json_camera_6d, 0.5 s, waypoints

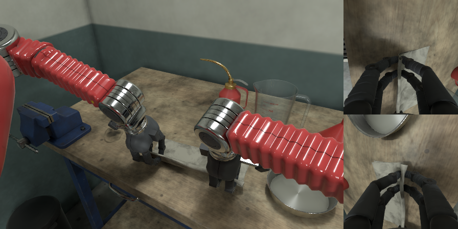R 138 155 610, 22 58 79, -39 79 -47, 0, tips 18 -3 147, 18 11 147, -18 10 147, -18 -6 148. L -51 111 695, 22 58 78, 39 -79 47, 0, tips 18 5 148, 18 -11 147, -18 -9 147, -18 6 148. Camera 508, -6 -83 -55
{"right": {"position": [0.138, 0.155, 0.610], "rotation": [0.893, 0.201, -0.402, -0.390, 0.792, -0.470], "gripper": 0.000, "thumb": [0.018, -0.003, 0.147], "index": [0.018, 0.011, 0.147], "middle": [-0.018, 0.010, 0.147], "ring": [-0.018, -0.006, 0.148]}, "left": {"position": [-0.051, 0.111, 0.695], "rotation": [-0.893, -0.203, 0.402, 0.392, -0.790, 0.472], "gripper": 0.000, "thumb": [0.018, 0.005, 0.148], "index": [0.018, -0.011, 0.147], "middle": [-0.018, -0.009, 0.147], "ring": [-0.018, 0.006, 0.148]}}

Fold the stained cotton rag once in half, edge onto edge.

{"right": {"position": [0.136, 0.163, 0.608], "rotation": [0.893, 0.202, -0.402, -0.391, 0.791, -0.470], "gripper": 0.000, "thumb": [0.018, 0.013, 0.139], "index": [0.018, -0.012, 0.136], "middle": [-0.018, -0.012, 0.136], "ring": [-0.018, 0.018, 0.135]}, "left": {"position": [-0.054, 0.119, 0.693], "rotation": [-0.893, -0.204, 0.402, 0.393, -0.788, 0.474], "gripper": 0.000, "thumb": [0.018, -0.012, 0.139], "index": [0.018, 0.012, 0.136], "middle": [-0.018, 0.014, 0.135], "ring": [-0.018, -0.018, 0.135]}}
